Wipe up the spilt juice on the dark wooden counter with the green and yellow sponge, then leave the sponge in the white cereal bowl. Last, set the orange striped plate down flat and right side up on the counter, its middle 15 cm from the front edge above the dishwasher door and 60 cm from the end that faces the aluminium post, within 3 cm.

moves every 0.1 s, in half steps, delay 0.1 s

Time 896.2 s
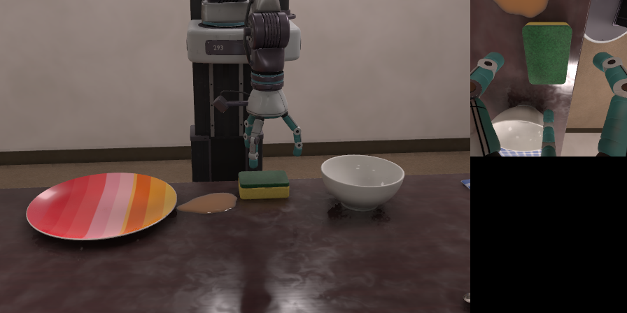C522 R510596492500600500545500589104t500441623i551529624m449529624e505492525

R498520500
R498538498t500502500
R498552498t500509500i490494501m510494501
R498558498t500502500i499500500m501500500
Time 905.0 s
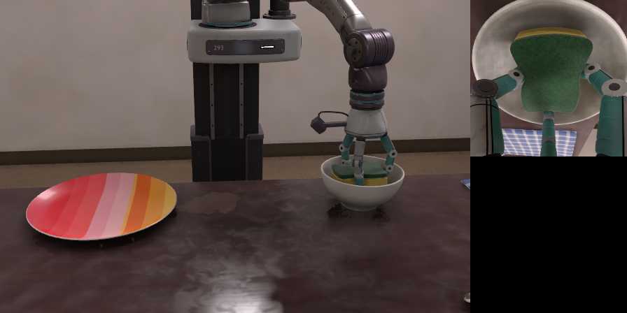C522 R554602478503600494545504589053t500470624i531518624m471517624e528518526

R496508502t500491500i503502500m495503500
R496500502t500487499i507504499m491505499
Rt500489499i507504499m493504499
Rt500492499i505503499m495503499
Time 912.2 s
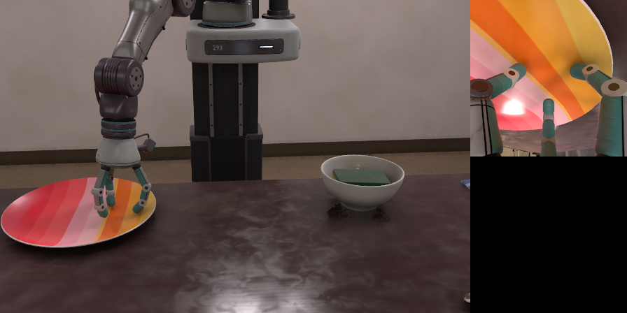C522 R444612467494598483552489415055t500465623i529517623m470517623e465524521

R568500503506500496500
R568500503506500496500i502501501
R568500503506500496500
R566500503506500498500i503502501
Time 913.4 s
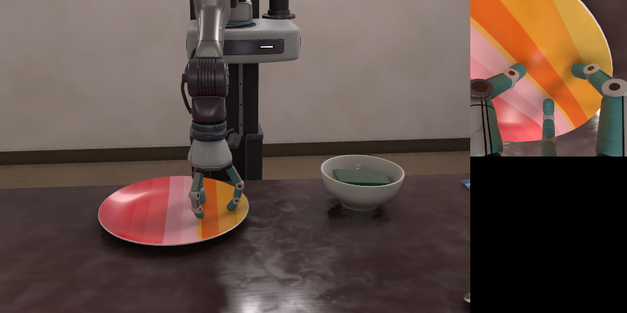C522 R486612467500600495551496414056t500465623i530518623m470517623e488520517

R562502503506500500500
R556502504506500500500
R546502502
R532502504504500500500
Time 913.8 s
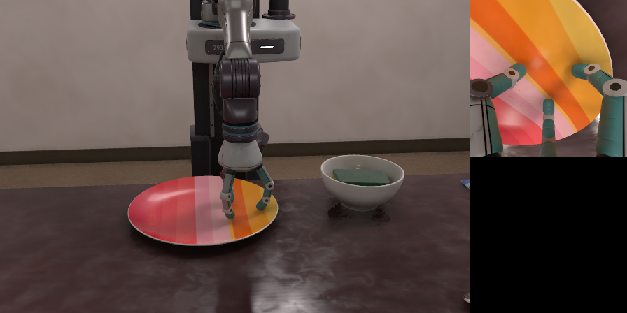C522 R498612467500600499551499414056t500465623i530517623m470517623e496523517

R516502503
hold
hold
hold
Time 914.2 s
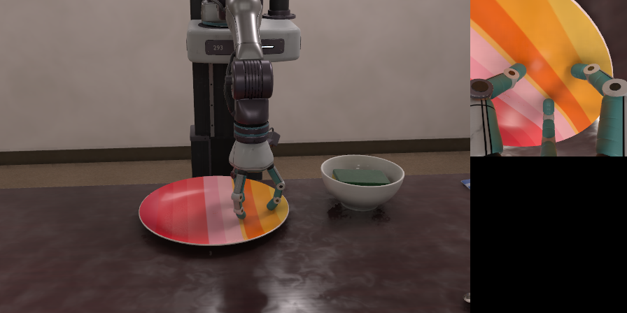C522 R502612467500600500551500414056t500465623i530517623m470517623e498526517

R494484502
R492464503t500494500i508505501m495503500
R488442501t500482500i516509500m484509500
R486428503t500482500i514508500m484509500
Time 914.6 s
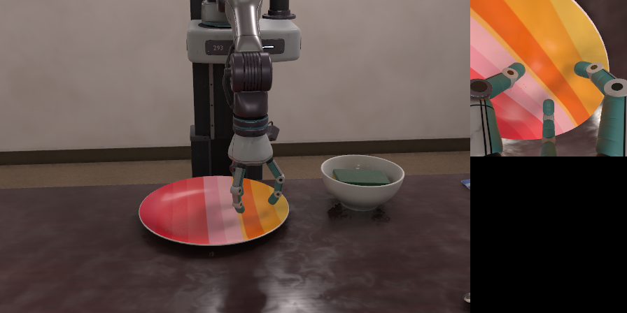C522 R501608467500600500551500414064t500462623i535520624m468519623e498522517

R484414503
R484406503
R484408501
R484418503
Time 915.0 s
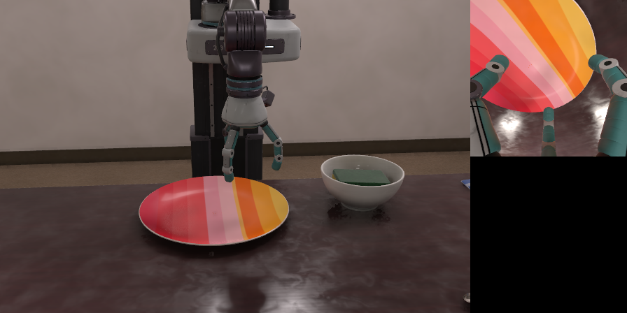C522 R499592467500600500551500414093t500447623i546527624m454526624e497508518

R488436503
R490454503
R494474500
hold
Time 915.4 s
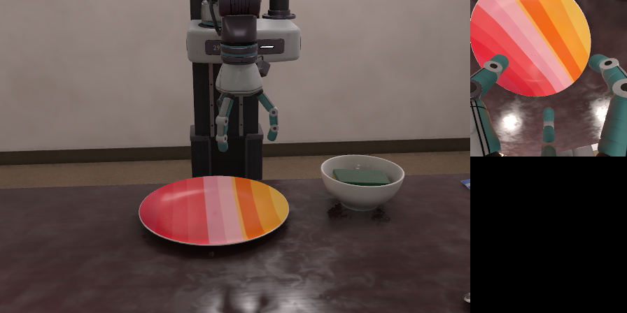C522 R497578467500600500551500414094t500446623i547527623m454527623e495499521

R498498502
hold
hold
hold
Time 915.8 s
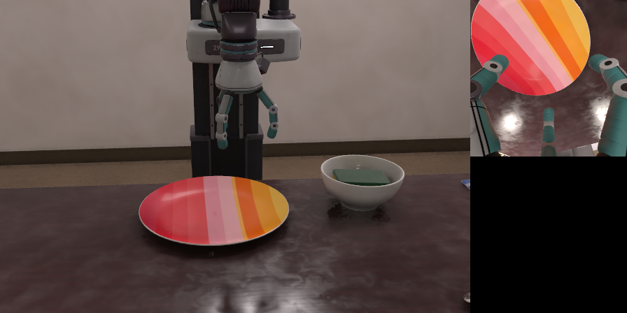C522 R497578467500600500551500414094t500446623i547527623m454527623e495499521

hold
hold
hold
hold
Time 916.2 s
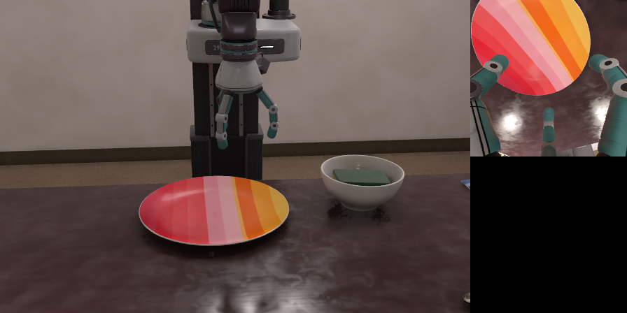C522 R497578467500600500551500414094t500446623i547527623m454527623e495499521

hold
hold
hold
hold
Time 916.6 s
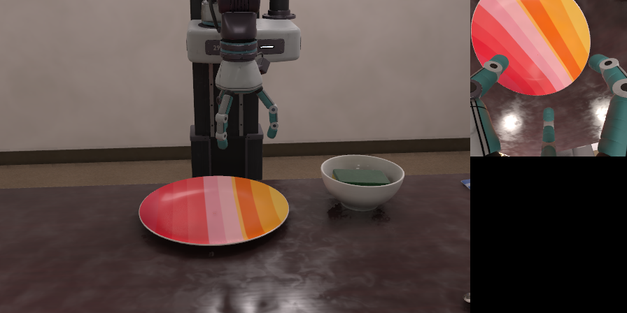C522 R497578467500600500551500414094t500446623i547527623m454527623e495499521

hold
hold
hold
hold
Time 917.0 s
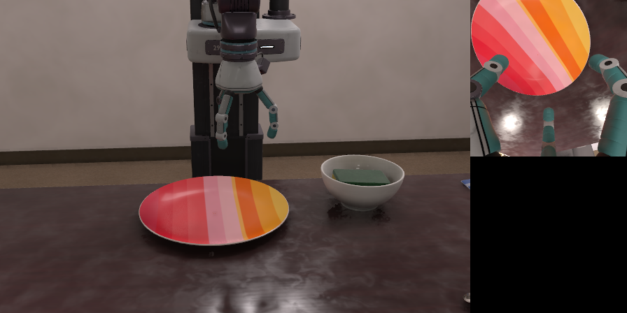C522 R497578467500600500551500414094t500446623i547527623m454527623e495499521

done
